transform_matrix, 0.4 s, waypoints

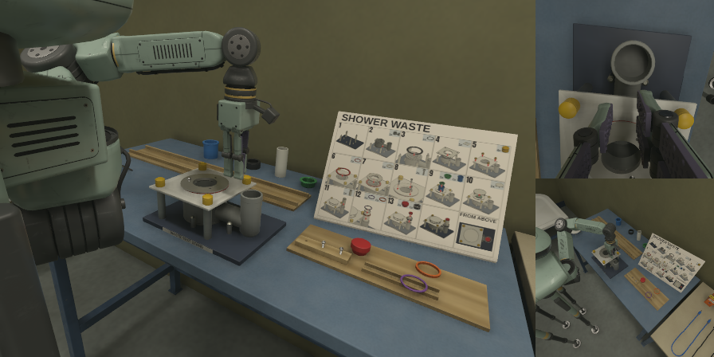R 572 -18 1012, 1 0 -100, -100 -10 -1, 23. Base. Camera 40 -398 1252, 81 46 -37, 52 -85 7
matrix: 0.096 -0.995 0.007 0.572 -0.995 -0.096 0.000 -0.018 0.000 -0.007 -1.000 1.012; gripper: 0.023
base: 0.000 0.000 0.000

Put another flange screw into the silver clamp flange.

matrix: 0.223 -0.975 0.000 0.600 -0.975 -0.223 -0.004 -0.179 0.004 0.001 -1.000 0.965
